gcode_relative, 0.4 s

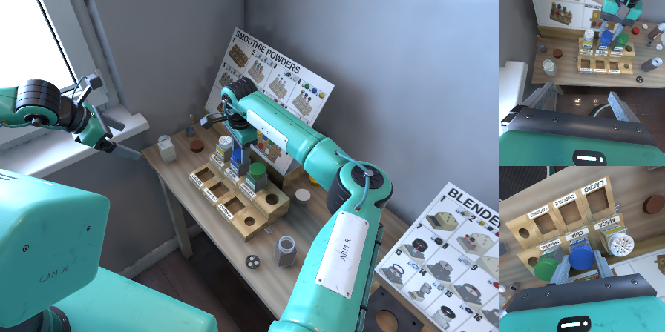R 664 28 943, 0 0 -100, 64 77 0, 47. L 490 261 1067, 50 -37 -79, -60 -80 0, 110. Base. Camera 64 -219 1624, 62 22 -75, 36 -93 2

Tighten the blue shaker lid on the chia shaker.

T1 G91 G1 X0.1 Y-0.4 Z0.0 A0.0 B-0.3 C1.2 S41.9
